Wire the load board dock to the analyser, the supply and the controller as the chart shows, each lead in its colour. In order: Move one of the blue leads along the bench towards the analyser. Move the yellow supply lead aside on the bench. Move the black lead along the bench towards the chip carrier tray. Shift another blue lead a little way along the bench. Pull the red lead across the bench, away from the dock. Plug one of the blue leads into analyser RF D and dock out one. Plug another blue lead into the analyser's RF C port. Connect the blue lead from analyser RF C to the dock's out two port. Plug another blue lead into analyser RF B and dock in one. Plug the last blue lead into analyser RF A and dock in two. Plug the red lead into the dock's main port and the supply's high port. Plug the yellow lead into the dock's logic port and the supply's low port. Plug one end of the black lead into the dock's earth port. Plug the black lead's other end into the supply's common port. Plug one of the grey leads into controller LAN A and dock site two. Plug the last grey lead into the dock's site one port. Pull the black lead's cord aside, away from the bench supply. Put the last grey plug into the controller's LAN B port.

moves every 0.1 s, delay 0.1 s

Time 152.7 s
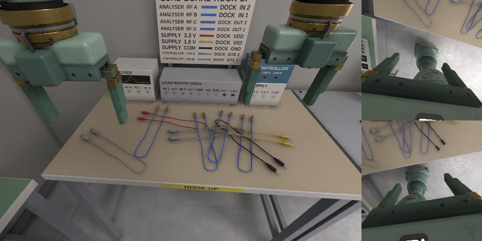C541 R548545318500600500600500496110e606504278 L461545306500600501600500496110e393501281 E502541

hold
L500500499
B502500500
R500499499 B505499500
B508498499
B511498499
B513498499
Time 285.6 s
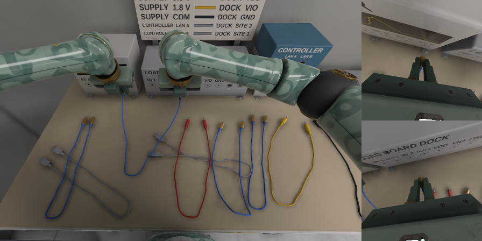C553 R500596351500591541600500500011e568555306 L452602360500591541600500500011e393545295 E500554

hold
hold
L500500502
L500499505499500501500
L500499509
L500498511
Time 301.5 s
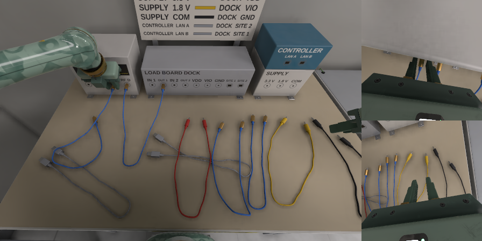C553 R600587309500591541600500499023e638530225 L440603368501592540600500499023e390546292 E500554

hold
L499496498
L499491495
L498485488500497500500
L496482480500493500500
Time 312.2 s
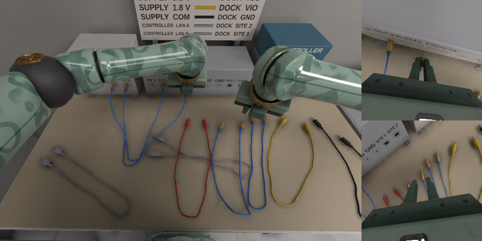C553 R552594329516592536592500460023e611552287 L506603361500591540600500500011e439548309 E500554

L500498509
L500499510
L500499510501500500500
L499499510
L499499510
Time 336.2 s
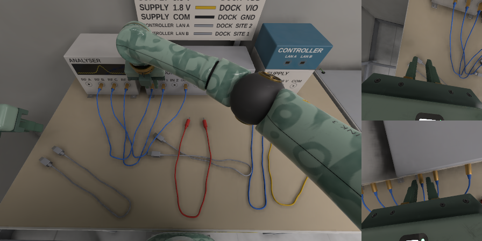C553 R476599365500592538600500499023e534553303 L410587313501591541600500497022e361535233 E500554

R536485485500504500500 L564505518500504500500e515510573
R550491484500505500500 L567505515501504500500e524508574
R559496484499507500500 L568504513500504500500e534507574
R565499483499508500500 L570505510500504500500
R566501483499507499500 L570505510500504500500
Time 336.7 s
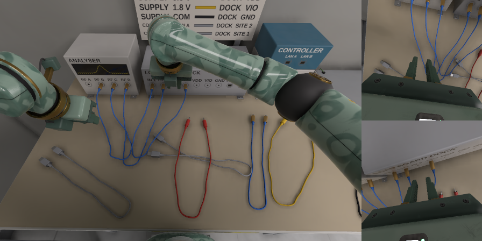C553 R499593357503592539600501490023e558557306 L444590320503592540600500491022e371540270 E500554

R566502483500507499500 L569506510500504500500
R566501483500508499500 L570505509500505499500
R566501482499508499500 L570505509500505499500
R566500482499508499500 L569505509501504500500
R566501483499507500500 L568506509501504500500
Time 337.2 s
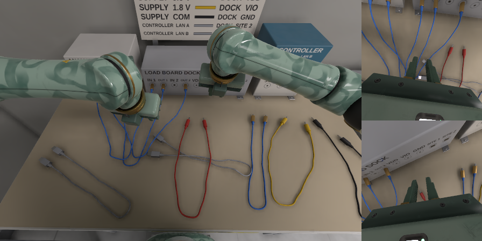C553 R529593349508592539598501479023e590557300 L477593325506592539599500484022e400542300 E500554

R566501483499507500500 L570505510500505499500
R566501482500508499500e548498462 L570505510500505499500
R564500483500508499500 L568505510500504499500
R559500484500507499500 L562505509500504499500
R550500487500506500500 L554504507501504499500
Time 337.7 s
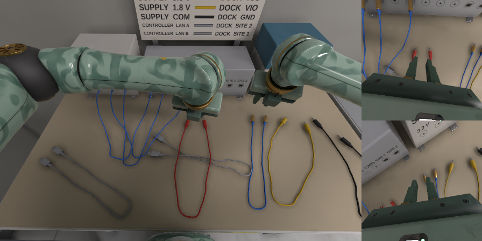C553 R566594339514591538594500465023e616556282 L516596330508592538597501477022e435544309 E500554

R535500490499504500500 L538503505
R522499494 L524501504
R510500497500501499500 L511500503500501499500
hold
hold
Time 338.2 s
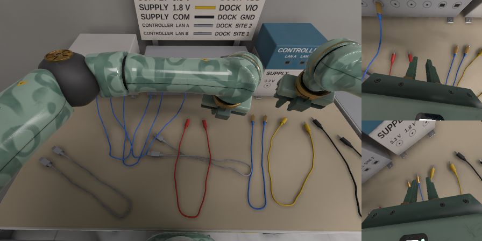C553 R579594335515592537592500461023e626553269 L531598331510592538597501474022e453546308 E500554

hold
hold
hold
B500494500
B500483500
B499471500
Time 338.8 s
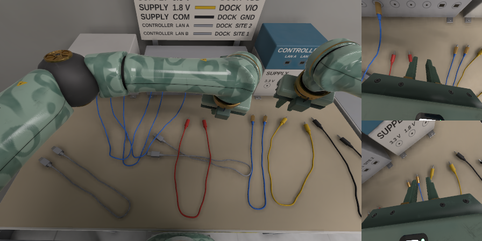C553 R580594335516591537592500461023e627553269 L531598331510592538596500474022e453547308 E500554

L503500500500500500500 B499462499
B499457499
B499456499
B499457500
R500499499 B500463500
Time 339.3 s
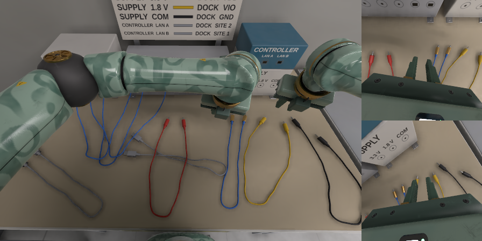C553 R579594335516591537592500461023e628553269 L531598332511592538596500474022e454547308 E500554

B500472500
B500484499
L498499499
hold
hold
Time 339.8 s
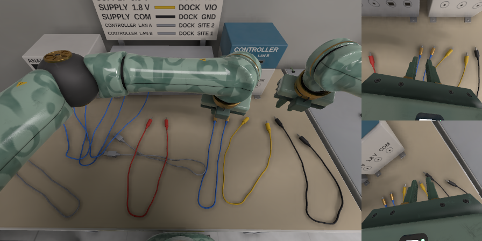C553 R579594335516592537592500461023e625553269 L531598332510592538596500474022e452547308 E500554

hold
hold
hold
hold
L500506502
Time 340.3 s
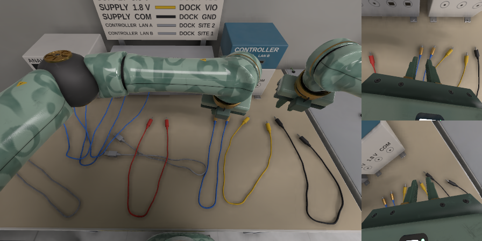C553 R580594335516591537592500461023e626553269 L531598331511592538596500474022e452547308 E500554

L501514505
L501525510501500500500
L501531513
L501530512
L502525510501501500500
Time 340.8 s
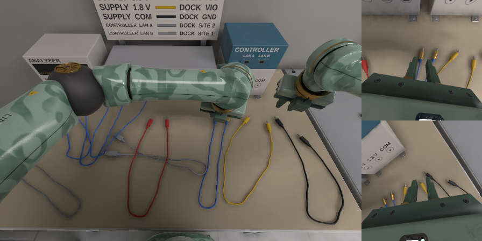C553 R580594335516591537592500461023e626553269 L532605335510592538597500474022e453553307 E500554

L502517506
L501510504
L500504502
L500501501500500499478
hold
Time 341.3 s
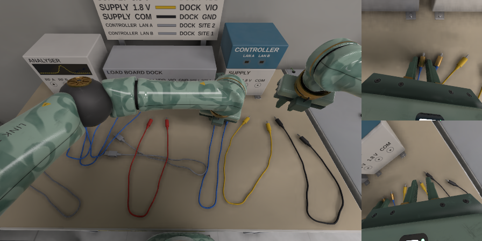C553 R580594335516591537592500461023e626553269 L532615339510592539596500473022e455558305 E500554

hold
hold
L500500500
L500496500
L500490500
L500478500
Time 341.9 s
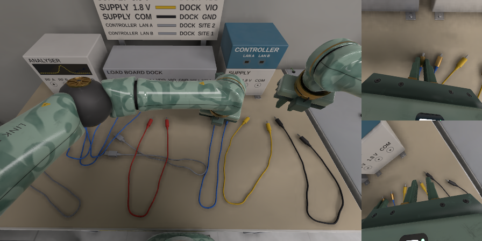C553 R580594335516591537592500461023e626553269 L533615339511592539596500473011e455558305 E500554

R499499499 L498468499
R493500499 L492463499
R485501500 L483464499
R473502500 L469472500
R462504500 L456483500
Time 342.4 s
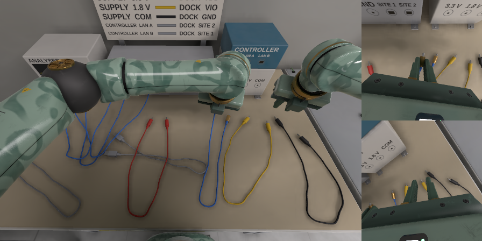C553 R577594335516591537592500461023e624553271 L529600339511591539596499473011e450549308 E500554

R451505500 L444494499
R445507500 L438502498
R447512499 L441506498
R454516499 L450506498
R467518499 L465505498
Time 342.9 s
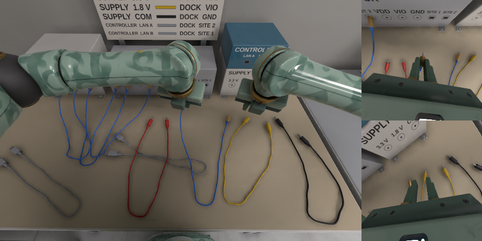C553 R553598335516592537592500460023e610557287 L502596339512591540596499473011e423547308 E500554

R478518499 L478503499
R488515499 L489501500
R494510499
R498505499
L500500499
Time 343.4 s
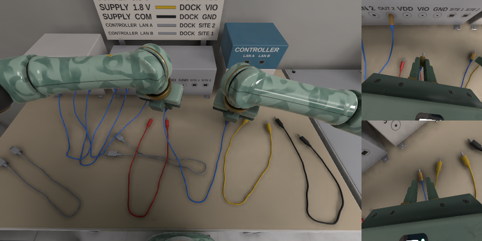C553 R542606336516592537592500460023e600562292 L491598339511591539596500473011e413548305 E500554

hold
R500499500
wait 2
R500504502
R501509504
R502514506
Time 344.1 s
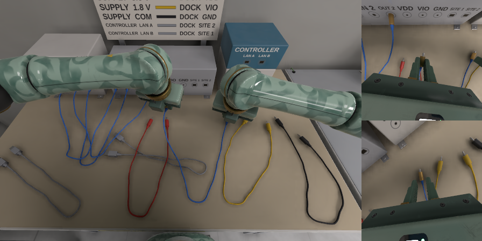C553 R541608336516592537592500461023e600563292 L491598339511591539596500473011e413548305 E500554

R502517507501501500500
R502515506
R502510504
hold
R500501500500500500478
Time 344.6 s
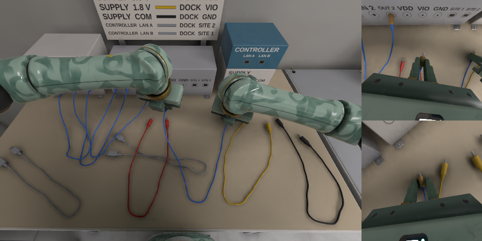C553 R543615339516591537592500460023e599567291 L491598339511591539596500473011e413548305 E500554

hold
hold
hold
R500498500 L500498499
R501494500 L497493499500499500500
R501488499e501497501 L493485498500498500500
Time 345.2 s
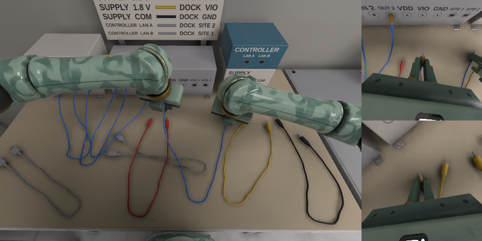C553 R543615339516591537592500460011e599568291 L491598339511591539596500473011e413548305 E500554

R500475499500499500500 L487472497500497500500
R500462498500497500500 L481461496500496500500
R502449497500495500500 L472454494499495500500
R503440496500494500500 L462453492499494500500
R504434494499492499500 L453459491500493501500
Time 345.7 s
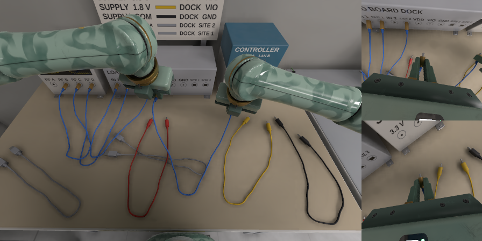C553 R543603339515591538593500463011e602559293 L485585338510591540597500478011e406537303 E500554

R503433491499490499500 L446467489500493501500
R496442488499488500500e503463503 L440476489499494500500
R484454486500488500500e495470506 L436483489499495500500
R466470487500490499500e479475515 L433490490499495501500
R450482489500492499500e463478522 L432495490499496501500
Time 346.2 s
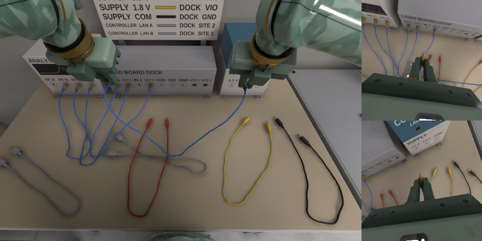C553 R543572334508591540598500479011e604539295 L458567333505591541599499488011e383528287 E500554

R438493491499494500500e450486525 L431498491499496500500
R432497491500494501500e442490523 L430500492500496500500
R430499491500494501500e438494519 L432500492500496500500
R431500492501495501500e437496513 L434499492500497501500
R437500493501495501500e442499508 L440500492500497501500
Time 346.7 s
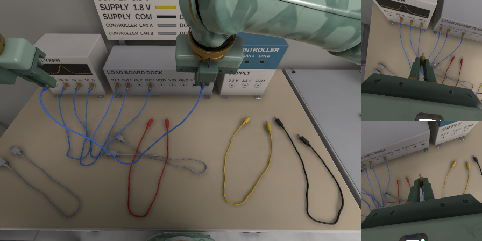C553 R510565329504592540600499493011e578531307 L419565329502591541600499496011e365532259 E500553

R446499493501495501500e451501503 L449500493500497501500
R461500495e465504501 L463500495
R476499497500498501500 L478498498500499500500
R489500499 L490499499500499500500
hold
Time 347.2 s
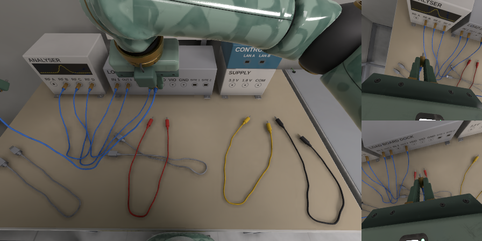C553 R485565327501591541600499499011e555530309 L395565327500591541600500499011e362534242 E500554

hold
hold
hold
hold
L502500499
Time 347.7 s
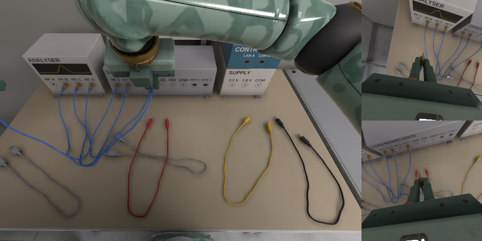C553 R484565327500591541600500500011e554530309 L394565327500591541600500500011e361534242 E500554

hold
hold
L500499500
hold
hold
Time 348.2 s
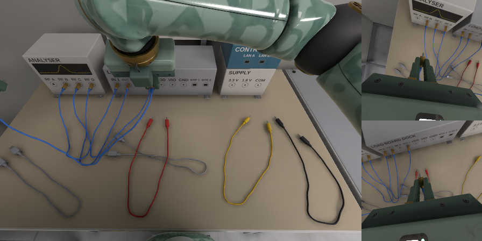C553 R484565327500591541600500500011e554530309 L395565326500591541600500500011e361534242 E500554

B500505500
B500515500
B500527500
B500535500
B500536500
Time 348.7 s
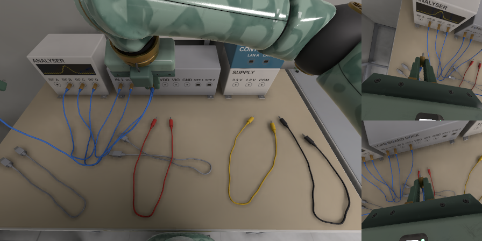C553 R484565327500591541600500500011e551531309 L394565327499591541600500500011e358534242 E500554

B500530500
B501520500
hold
hold
hold
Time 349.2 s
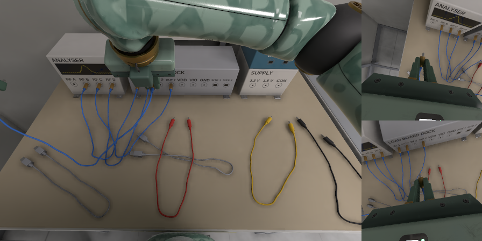C553 R484565327500591541600500500011e554530309 L395565327500591541600500500011e362534242 E500554

hold
hold
hold
hold
hold
